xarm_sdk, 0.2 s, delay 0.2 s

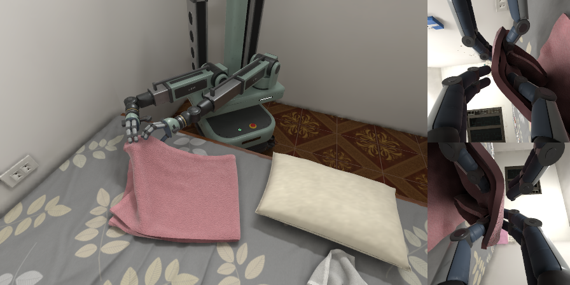R 387 -671 144, 99 -12 -3, 3 0 100, 2, tips 0 -13 147, 12 7 148, -12 6 148. L 408 -618 146, 34 -94 -1, 16 7 -98, 27, tips 0 23 146, 12 -21 146, -12 -21 147. Camera 1068 -612 775, -63 28 -73, 39 92 1
right.set_servo_cartesian([387.4, -670.6, 143.6, 91.9, 0.3, 83.1])
right.set_gripper_position(16)
right.move_thumb(0.0, -12.9, 146.6)
right.move_index(11.5, 6.7, 147.7)
right.move_middle(-11.5, 6.5, 148.1)
left.set_servo_cartesian([407.9, -617.5, 145.6, -90.6, 10.1, -160.2])
left.set_gripper_position(184)
left.move_thumb(0.0, 23.1, 145.6)
left.move_index(11.5, -21.1, 146.5)
left.move_middle(-11.5, -21.4, 146.6)

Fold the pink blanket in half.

right.set_servo_cartesian([387.1, -674.5, 143.4, 92.2, -27.6, 84.0])
right.set_gripper_position(0)
right.move_thumb(0.0, 1.6, 140.4)
right.move_index(11.5, -3.2, 143.4)
right.move_middle(-11.5, -4.5, 143.3)
left.set_servo_cartesian([408.5, -616.3, 145.6, -90.6, 10.1, -160.2])
left.set_gripper_position(200)
left.move_thumb(0.0, 23.8, 145.5)
left.move_index(11.5, -23.0, 146.5)
left.move_middle(-11.5, -23.3, 146.6)
